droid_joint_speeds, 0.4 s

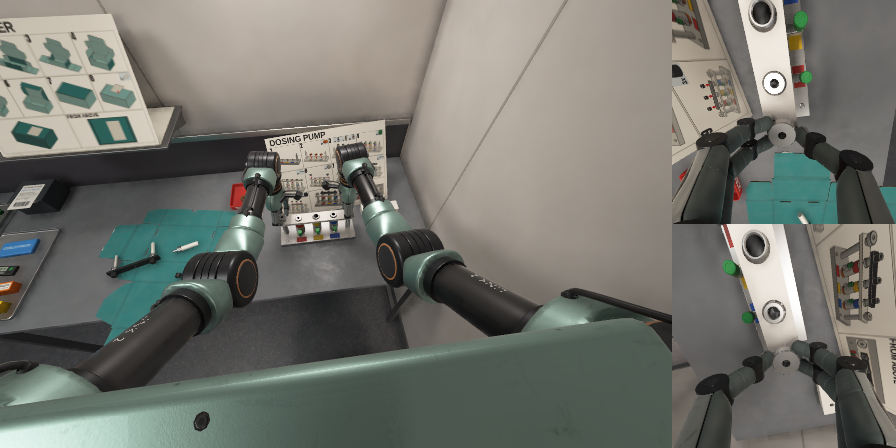R joints 41 -13 47 -10 -88 20, 614 -110 118, 0 0 -100, 98 -20 0, 20, tips 0 -19 145, 12 16 146, -12 21 147. L joints 41 -13 47 -10 -88 -3, 613 112 118, 0 0 -100, -98 20 0, 21, tips 0 19 145, 12 -20 146, -12 -18 146. Torso joints 908. Base. Head -7 57. Camera 126 -7 806, 54 -7 -84, -13 -99 0

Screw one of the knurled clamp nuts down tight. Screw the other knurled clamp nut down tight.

[0.00, -0.01, 0.00, -0.01, 0.01, 1.98, 0.96, 0.000, 0.000, 0.000, 0.000, 0.000, 0.000, 0.000, 0.000, 0.000, -0.01, 0.00, 0.02, 0.00, -0.01, -2.01, 0.96, 0.000, -0.003, -0.003, 0.000, 0.003, -0.003, 0.000, 0.003, -0.003, 0.000, 0.000, 0.000, 0.000, 0.00, 0.00]
